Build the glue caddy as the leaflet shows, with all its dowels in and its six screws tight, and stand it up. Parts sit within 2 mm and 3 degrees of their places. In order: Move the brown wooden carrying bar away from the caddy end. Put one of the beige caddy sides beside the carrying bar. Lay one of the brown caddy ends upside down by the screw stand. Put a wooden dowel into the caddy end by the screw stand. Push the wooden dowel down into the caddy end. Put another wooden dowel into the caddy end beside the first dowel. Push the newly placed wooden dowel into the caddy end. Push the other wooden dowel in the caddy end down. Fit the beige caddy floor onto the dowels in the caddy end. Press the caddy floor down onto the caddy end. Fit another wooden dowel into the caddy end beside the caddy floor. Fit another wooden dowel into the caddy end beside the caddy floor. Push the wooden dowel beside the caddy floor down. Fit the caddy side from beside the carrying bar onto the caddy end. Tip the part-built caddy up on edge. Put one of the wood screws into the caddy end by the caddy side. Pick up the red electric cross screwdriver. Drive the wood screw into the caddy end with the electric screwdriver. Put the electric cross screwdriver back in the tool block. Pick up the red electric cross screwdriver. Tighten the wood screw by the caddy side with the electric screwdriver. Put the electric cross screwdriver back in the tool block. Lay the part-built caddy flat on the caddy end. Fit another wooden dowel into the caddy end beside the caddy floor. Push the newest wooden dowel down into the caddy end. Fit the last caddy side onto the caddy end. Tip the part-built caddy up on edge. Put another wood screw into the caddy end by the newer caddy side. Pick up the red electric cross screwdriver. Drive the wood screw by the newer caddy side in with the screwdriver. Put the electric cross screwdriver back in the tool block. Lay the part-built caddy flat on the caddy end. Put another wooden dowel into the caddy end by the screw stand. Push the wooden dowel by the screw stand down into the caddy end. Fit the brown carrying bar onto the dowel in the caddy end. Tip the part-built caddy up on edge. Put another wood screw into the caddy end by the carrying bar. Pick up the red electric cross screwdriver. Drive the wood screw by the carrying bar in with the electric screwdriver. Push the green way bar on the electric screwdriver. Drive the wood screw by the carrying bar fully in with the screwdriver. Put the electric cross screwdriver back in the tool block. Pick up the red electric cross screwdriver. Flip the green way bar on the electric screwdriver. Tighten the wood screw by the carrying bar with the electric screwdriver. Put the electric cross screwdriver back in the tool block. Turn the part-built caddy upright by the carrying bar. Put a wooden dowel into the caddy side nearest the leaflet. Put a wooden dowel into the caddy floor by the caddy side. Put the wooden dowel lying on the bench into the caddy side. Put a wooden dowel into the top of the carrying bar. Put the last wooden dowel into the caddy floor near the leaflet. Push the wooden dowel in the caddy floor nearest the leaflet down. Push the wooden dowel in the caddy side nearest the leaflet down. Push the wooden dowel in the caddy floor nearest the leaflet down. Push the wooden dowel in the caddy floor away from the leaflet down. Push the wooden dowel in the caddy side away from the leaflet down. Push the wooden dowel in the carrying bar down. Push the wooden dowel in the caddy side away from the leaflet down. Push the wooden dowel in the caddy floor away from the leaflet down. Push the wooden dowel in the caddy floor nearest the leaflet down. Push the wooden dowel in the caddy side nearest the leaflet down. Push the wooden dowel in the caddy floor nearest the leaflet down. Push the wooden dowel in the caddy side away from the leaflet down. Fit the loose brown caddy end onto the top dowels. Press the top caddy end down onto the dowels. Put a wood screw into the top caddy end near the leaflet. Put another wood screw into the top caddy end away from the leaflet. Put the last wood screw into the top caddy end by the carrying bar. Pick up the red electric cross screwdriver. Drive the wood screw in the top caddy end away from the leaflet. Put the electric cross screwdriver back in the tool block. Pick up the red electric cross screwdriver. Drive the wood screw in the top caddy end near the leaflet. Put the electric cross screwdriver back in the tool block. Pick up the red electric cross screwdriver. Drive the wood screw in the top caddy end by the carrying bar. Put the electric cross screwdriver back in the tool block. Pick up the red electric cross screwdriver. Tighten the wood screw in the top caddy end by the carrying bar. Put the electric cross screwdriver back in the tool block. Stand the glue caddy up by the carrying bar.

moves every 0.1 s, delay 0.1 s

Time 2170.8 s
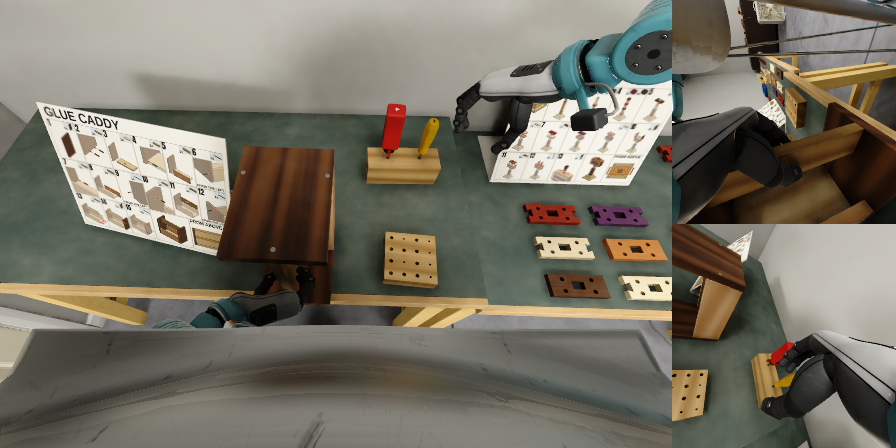C562 R561592339500600500431500573053t515513624i521581625m504581625e627543271 L478635292503562579400500504028t515474624i521432626m504430625e424597192 E500562

Lt499500500i500502500m500501500
Lt500497500i500504500m500505500
Li500502501
Li500504500m500504500
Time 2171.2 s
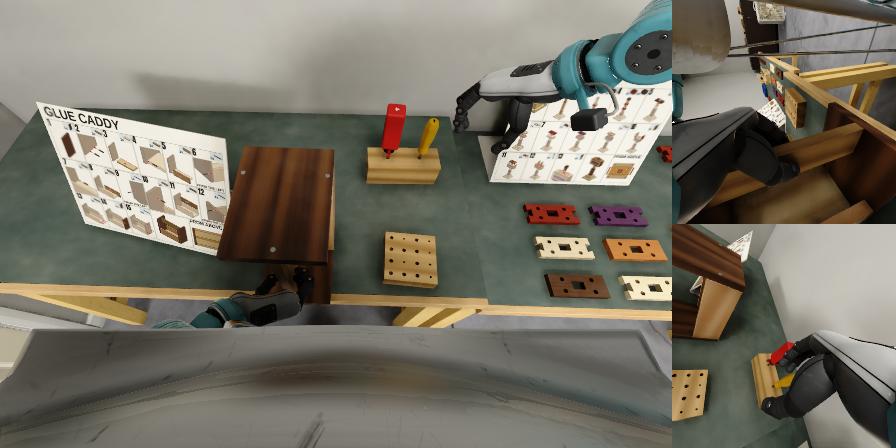C562 R561592339500600500431500573053t515513624i521581625m504581625e627543271 L478635292503562579400500504018t515470624i521438625m504436625e424597192 E500562

Lt500502500i500499500m500505500
Li500499500m500505500
Lt500493498i500506498m500502499
Lt503474491i499518494m500507496
Lt505459480i498527487m500513493
